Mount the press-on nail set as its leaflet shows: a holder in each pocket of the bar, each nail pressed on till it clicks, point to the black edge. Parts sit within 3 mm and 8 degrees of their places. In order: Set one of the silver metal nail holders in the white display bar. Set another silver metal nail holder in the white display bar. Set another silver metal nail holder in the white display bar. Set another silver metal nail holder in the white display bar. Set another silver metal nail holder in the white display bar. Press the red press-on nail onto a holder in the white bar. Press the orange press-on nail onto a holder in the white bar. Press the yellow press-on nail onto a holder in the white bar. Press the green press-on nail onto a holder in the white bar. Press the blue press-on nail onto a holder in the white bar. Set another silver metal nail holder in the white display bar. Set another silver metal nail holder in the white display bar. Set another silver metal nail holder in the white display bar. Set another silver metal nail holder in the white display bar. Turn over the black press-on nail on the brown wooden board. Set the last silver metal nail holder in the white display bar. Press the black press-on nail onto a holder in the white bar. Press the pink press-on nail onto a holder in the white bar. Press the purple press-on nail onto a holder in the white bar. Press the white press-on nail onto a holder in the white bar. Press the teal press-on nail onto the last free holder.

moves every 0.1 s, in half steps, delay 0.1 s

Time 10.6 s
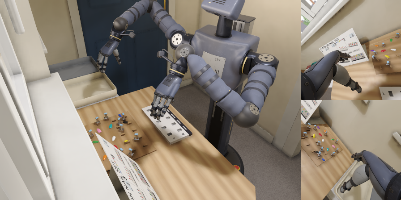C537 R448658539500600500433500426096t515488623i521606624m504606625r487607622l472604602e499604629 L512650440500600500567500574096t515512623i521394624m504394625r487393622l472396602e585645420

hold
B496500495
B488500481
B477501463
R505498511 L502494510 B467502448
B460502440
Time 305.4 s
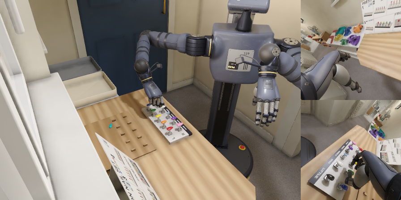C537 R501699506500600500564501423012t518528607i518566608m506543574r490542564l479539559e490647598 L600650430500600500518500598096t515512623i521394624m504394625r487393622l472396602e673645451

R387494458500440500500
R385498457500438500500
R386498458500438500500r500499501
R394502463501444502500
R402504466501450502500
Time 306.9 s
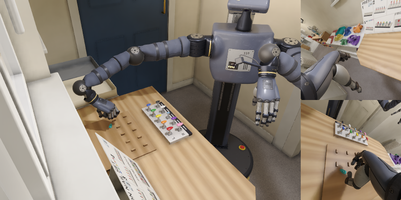C537 R446704487500600500600500496012t518528607i518566608m506544574r490540566l479539559e480639531 L600650430500600500518500598096t515512623i521394624m504394625r487393622l472396602e673645451

R500520500499500498500
R502540499500500496500
R501552497
R500554496499498498500
R502548499
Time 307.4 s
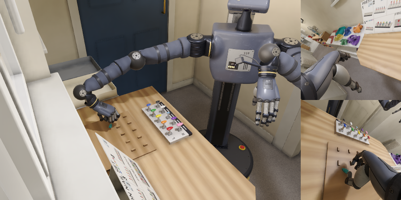C537 R446713487502600500600498496012t518528607i518566608m506544574r490540566l479539559e484648523 L600650430500600500518500598096t515512623i521394624m504394625r487393622l472396602e673645451

R504536500e525550463
R503520501e518534472
hold
hold
hold
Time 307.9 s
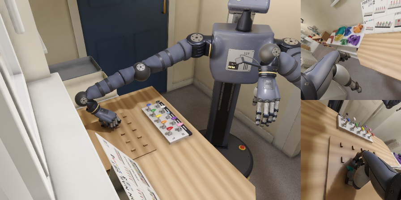C537 R447719487502600500600498497012t517528606i518566607m506544574r490540566l479539559e487654517 L600650430500600500518500598096t515512623i521394624m504394625r487393622l472396602e673645451

R500502500t500505500i500495500
hold
Ri500495500
Ri500496500
Ri500496501
Rt500502501i500496501
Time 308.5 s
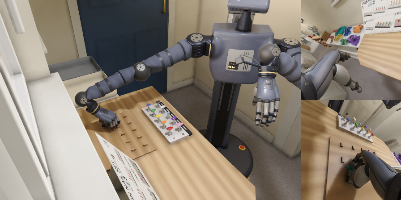C537 R447719487502600500600498497004t517532606i518560608m506543574r490540566l479539559e487654517 L600650430500600500518500598096t515512623i521394624m504394625r487393622l472396602e673645451

Rt500499500i500499500
R497492499t500502498i500498498m500500497r500500498l500500498e485484522
R498478501r500500497e469462549
R503460503500502500500t501504498i501496498m500500497l500500497
R515446504500506500500m500500497r500500497
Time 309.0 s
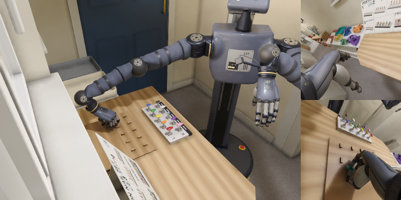C537 R447714487502600500600498497004t518533606i518560608m506544571r491540564l479539557e483648526 L600650430500600500518500598096t515512623i521394624m504394625r487393622l472396602e673645451

R528442503500510500500t500503499m500500497r500500497l501500498
R541446508500516500500m500500497r500500497l501501498
R555456511500524500500
R569468513500532500500m500500497r499501498l500500498
R581478515500536500500
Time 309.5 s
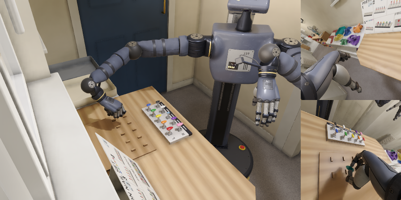C537 R459701489501600500598499478004t518533606i519559608m506544567r490540560l479540554e477638553 L600650430500600500518500598096t515512623i521394624m504394625r487393622l472396602e673645451

R583484516500538500500m500501498r500501498l500501498
R583488516499538498500
R585494515499538498500
R583500514499538498500r499501499e517500573
R581500515499538498500e518504566 Le500500500
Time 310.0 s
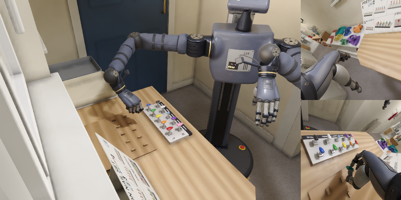C537 R482699492500600500584500445004t518533607i519559608m506545565r490541558l479541552e480637577 L600650430500600500518500598096t515512623i521394624m504394625r487393622l472396602e673645451

R581502515500538500500
R582502517500538500500
R584504518500536500500
R590504517500536500500
R592506516499530498500e514492527
